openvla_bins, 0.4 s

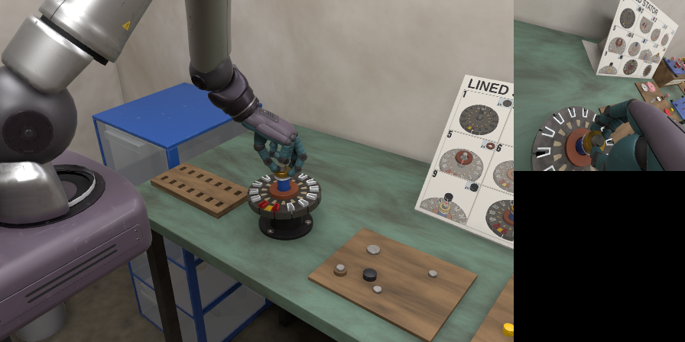R 39 -7 939, 3 87 49, 100 -1 -3, 18, tips 15 42 120, 27 76 126, 6 75 127, -10 43 56, -22 41 51. Base. Camera 592, -6 -87 -48

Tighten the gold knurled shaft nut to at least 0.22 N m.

128 128 128 129 144 138 9 128 128 128 128 128 128 128 128 128 128 128 128 128 128 128 128 128 128
